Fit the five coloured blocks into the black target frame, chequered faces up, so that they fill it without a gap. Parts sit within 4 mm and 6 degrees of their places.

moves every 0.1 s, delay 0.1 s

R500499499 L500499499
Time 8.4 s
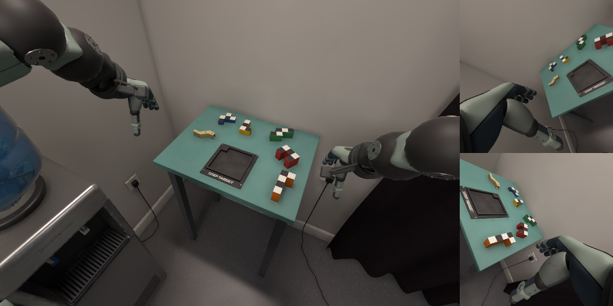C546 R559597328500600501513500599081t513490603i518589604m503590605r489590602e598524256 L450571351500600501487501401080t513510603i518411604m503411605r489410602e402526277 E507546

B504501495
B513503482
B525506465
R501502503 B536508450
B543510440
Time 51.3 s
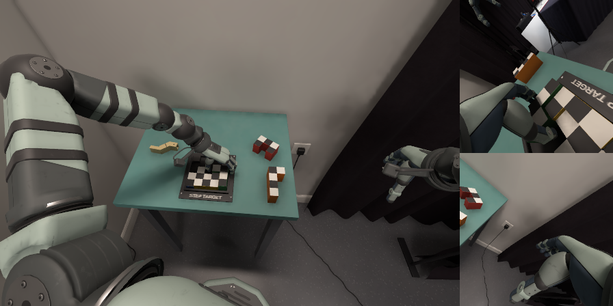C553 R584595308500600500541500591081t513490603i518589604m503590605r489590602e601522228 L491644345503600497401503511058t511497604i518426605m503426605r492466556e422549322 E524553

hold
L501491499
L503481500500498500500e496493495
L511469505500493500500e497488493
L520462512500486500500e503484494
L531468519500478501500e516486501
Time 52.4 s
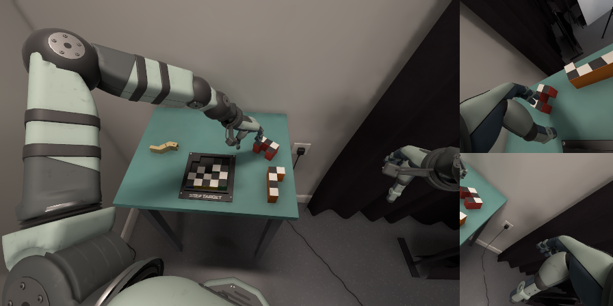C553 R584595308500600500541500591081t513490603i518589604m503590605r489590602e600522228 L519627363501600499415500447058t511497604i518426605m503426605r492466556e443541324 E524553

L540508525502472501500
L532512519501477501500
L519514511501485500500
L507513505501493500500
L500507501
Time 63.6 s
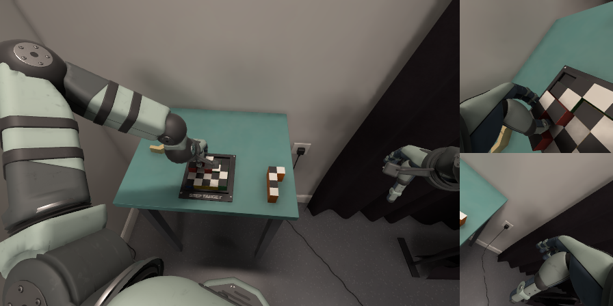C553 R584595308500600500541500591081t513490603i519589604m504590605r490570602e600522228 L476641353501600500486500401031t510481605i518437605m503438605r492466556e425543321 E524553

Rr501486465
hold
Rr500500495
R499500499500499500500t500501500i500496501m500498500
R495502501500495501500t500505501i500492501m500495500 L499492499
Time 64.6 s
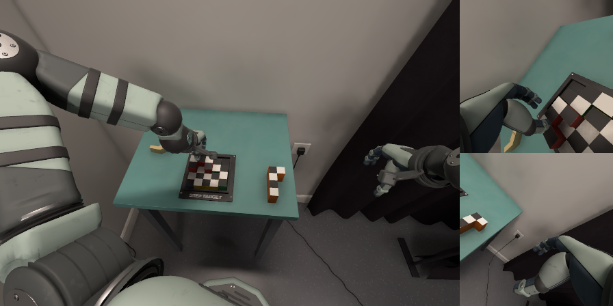C553 R576598312497600501514500599063t513501605i520575605m505578605r491533556e604526230 L475629353501600500485500401031t510481605i518437605m503438605r492466556e420537315 E524553

R468513516500467504500t500506500i500496500m500495500 L477466519500515500500
R467513516500467505500t500505500i500497500m500495500 L473479522501517500500
R468514515499467505500t500502500i500499500m500499500 L472490524501518500500
R469514515498467504500t500511499i500495499m500494499r500501498 L473496524501519500500
R470514515498467504500t500501500i500499500m500498500r500501500 L473499523501519500500
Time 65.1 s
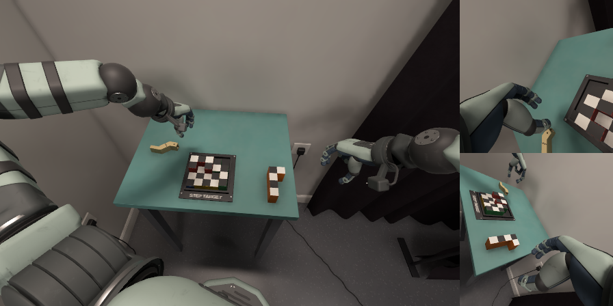C553 R559606322490599494450500587044t513511604i520567605m505568605r491533556e604534246 L462614365501600500457500410031t510481605i518437605m503438605r492466556e398546302 E524553

R469514515497467504500t500505500i500496500m500497500 L473500522501518500500
R469514515497468503500t500497500i500501500m500501500r500500501 L476502519501516501500
R469516515497468503500t500498500 L480504515501513501500
R469521514497468502500 L487505510500509500500
R470526513497468502500 L492505505500505500500
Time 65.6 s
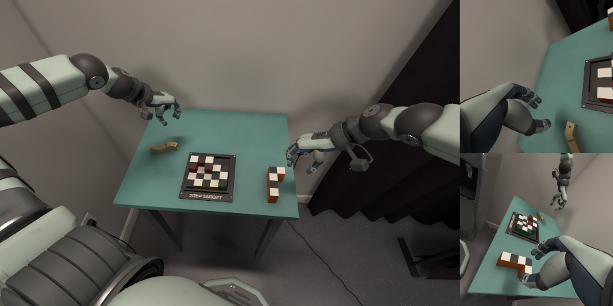C553 R544614329491598483412500548039t513514604i520565605m505566605r491534556e593540265 L450615375501600500434501425031t510481605i518437605m503438605r492466556e396550301 E524553

R475529511497474501500 L497502501
R483531507498482501500
R491525502499490501500
R497517499
R500508499 L501499498
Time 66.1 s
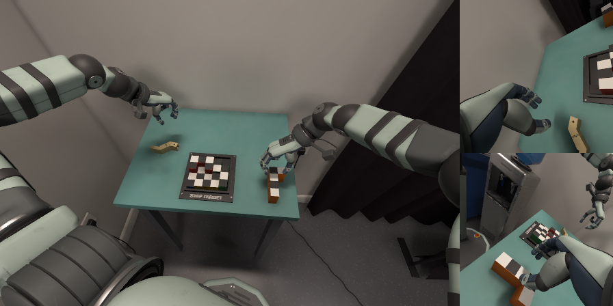C553 R532629334498597476400500507040t513513604i520566605m505566605r491534556e575555282 L448617376501600500431501428031t510481605i518437605m503438605r492466556e396551301 E524553

hold
hold
hold
hold
R501499498
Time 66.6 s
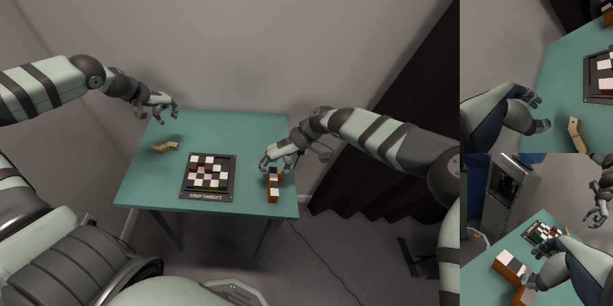C553 R532631335498597476400500507040t513513604i520566605m505566605r491534556e575556282 L448617377501600500431501428031t510481605i518437605m503438605r492466556e396551301 E524553

R502498497 L501498497
R502498497
hold
hold
hold
R501502499500499500500
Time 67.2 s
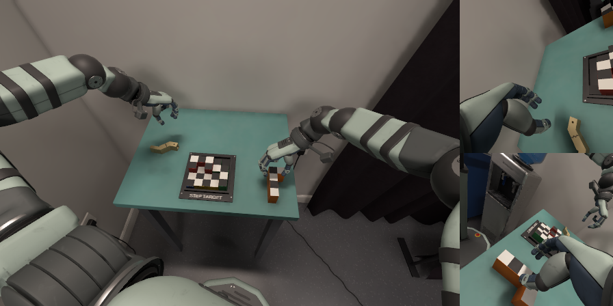C553 R532630334498597476400500508040t513513604i520566605m505566605r491534556e575555282 L448617376501600500431501427031t510481605i518437605m503438605r492466556e396551301 E524553

R502506499
R502511498
R502514498501500500500
R501514499
R501513499
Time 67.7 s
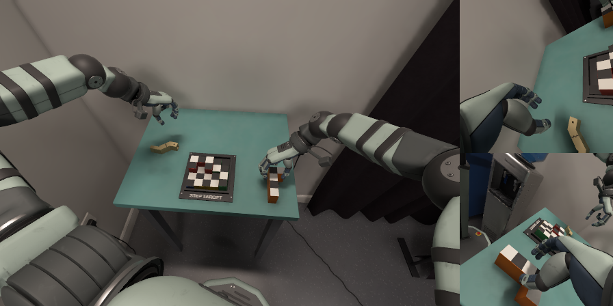C553 R533636335498597477400500507040t513513604i520566605m505566605r491534556e575559283 L448617376501600500431501427031t510481605i518437605m503438605r492466556e396551301 E524553

R501509498
R500505498
R500502498
hold
hold
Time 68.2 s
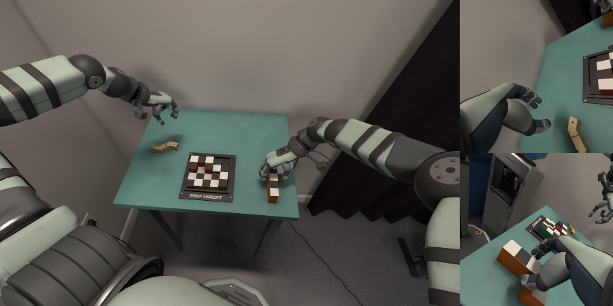C553 R533639334498597477400500507040t513513604i520566605m505566605r491534556e574561284 L448617376501600500431501427031t510481605i518437605m503438605r492466556e396551301 E524553

Rt501505500i498494500m498494500
Rt501513501i499495501m497495502
Ri500495501m498494501
Rt501511500i500495500m499493499
Rt501508499i500493499m500491498
Rt501508498i500493499m500491498
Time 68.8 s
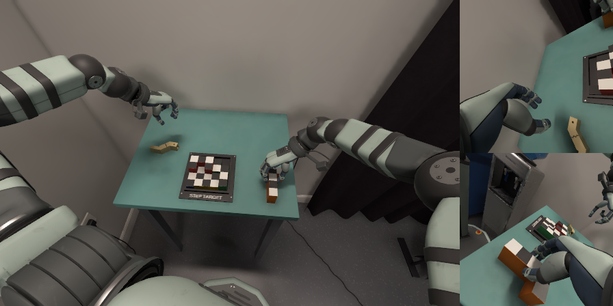C553 R533639334498597477400500507022t514524605i519560606m503559606r491534556e574561284 L448617376501600500431501427031t510481605i518437605m503438605r492466556e396551301 E524553

Rt501511498m501491498
Rt500513497m501491497
Rt499515497
Rt499515496
Rt498516496
hold
R500498499
R500493499
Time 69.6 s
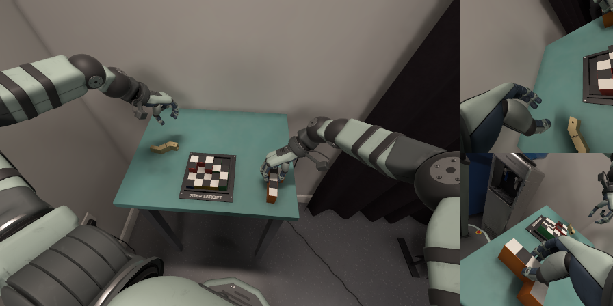C553 R533639334498597477400500507020t514524606i519558606m503557606r491534556e574561284 L448617376501600500431501427031t510481605i518437605m503438605r492466556e396551301 E524553

R499485500500501500500
R495473502500506500500
R488465505500513500500
R479466510500522500500
R472474514500529500500e504492496
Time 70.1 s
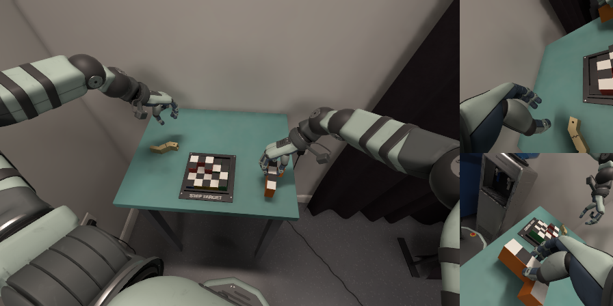C553 R530629336496597477401500516020t513524606i519558606m503557606r491534556e576554281 L448617376501600500431501427031t510481605i518437605m503438605r492466556e396551301 E524553

R468483516500532500500e501498499
R467491516500533500500
R467496516500533500500
R467498516501533500500
R467499515501534500500
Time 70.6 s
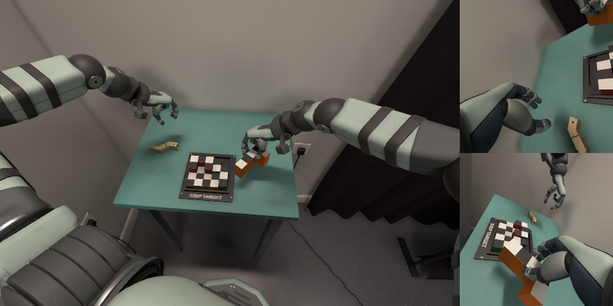C553 R513622345484597482426500567020t513525606i519558606m503557606r491534556e575551281 L448616376501600500431501427031t510481605i518437605m503438605r492466556e396551301 E524553

R467499515501533500500
R468500515501532500500
R470500514501530500500
R474501512501526500500e461508507
R480502509501521500500 L501499498
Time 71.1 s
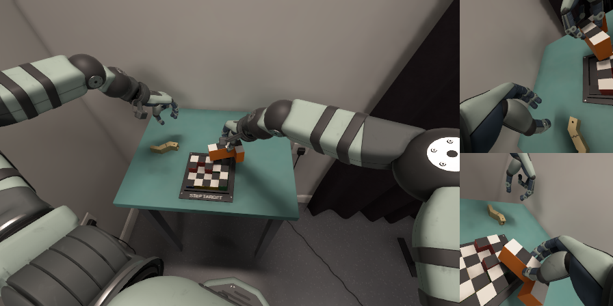C553 R494622355477597496481499598020t513525606i519558606m503557606r491534556e555552286 L448616376501600500431501427031t510481605i518437605m503438605r492466556e396551301 E524553

R487503505500514500500
R493502503500508500500
R497501500501504500500
hold
hold
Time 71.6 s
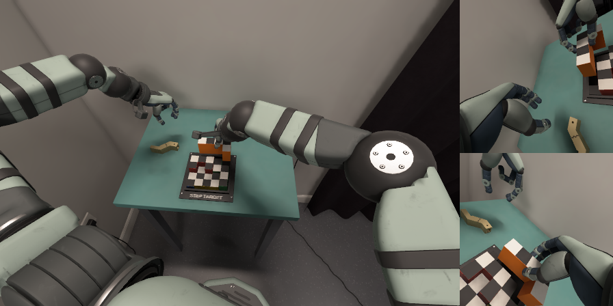C553 R489623358476597501500499600020t513525606i519558606m503557606r491534556e548554287 L449616376501600500431501427031t510481605i518437605m503438605r492466556e396551301 E524553

hold
R500500499499501500500
R500502500498502499500
R500503500498502499500
R500504499
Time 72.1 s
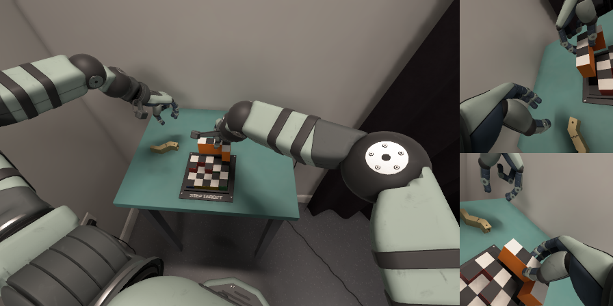C553 R489624358477597500502501600020t513525606i519558606m503557606r491534556e545555287 L449616376501600500431501427031t510481605i518437605m503438605r492466556e396551301 E524553

R501504499500501500500
R501504498
R501504498
R501505498
R500505498
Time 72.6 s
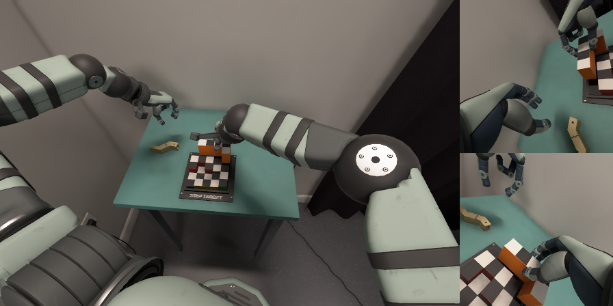C553 R489627359477597500503501600020t513525606i519558606m503557606r491534556e545556287 L449616376501600500431501427031t510481605i518437605m503438605r492466556e396551301 E524553

R500504498
R501504498
R501504498
R501504498
R500504498
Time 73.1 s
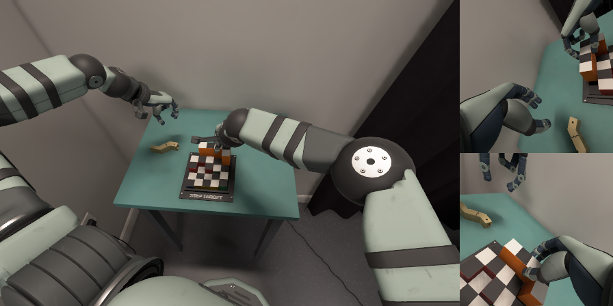C553 R489630359477597500503501600020t513525606i519558606m503557606r491534556e545558287 L449616376501600500431501427031t510481605i518437605m503438605r492466556e396551301 E524553

R500504498
R500504498
R500505498
R500505498
R501504498
